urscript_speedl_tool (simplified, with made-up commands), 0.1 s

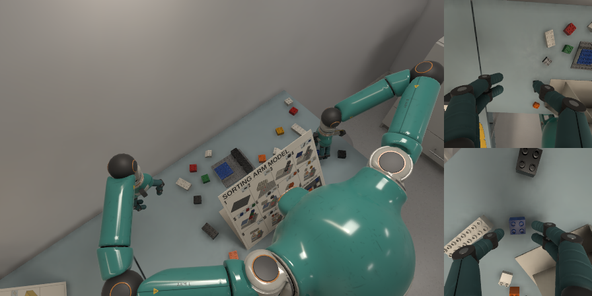R 321 1082 610, 0 100 0, 14 0 -99, 45, tips 0 -32 146, 12 30 147, -12 30 147. L -323 869 333, 0 100 0, 81 0 59, 49, tips 0 34 145, 12 -32 146, -12 -32 146. Base. Camera 1932, -8 86 51, 100 9 0

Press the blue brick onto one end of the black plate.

right: speedl(in_tool([0.000, 0.000, 0.000, 0.00, 0.00, 0.00]), a=5)
right: rq_move(162)
right: set_thumb([0.000, 0.000, 0.000])
right: set_index([0.000, 0.000, 0.000])
right: set_middle([0.000, 0.000, 0.000])
left: speedl(in_tool([0.000, 0.000, 0.000, 0.00, 0.00, 0.00]), a=5)
left: rq_move(155)
left: set_thumb([0.000, 0.000, 0.000])
left: set_index([0.000, 0.000, 0.000])
left: set_middle([0.000, 0.000, 0.000])
set_base([0.000, 0.000, 0.00])
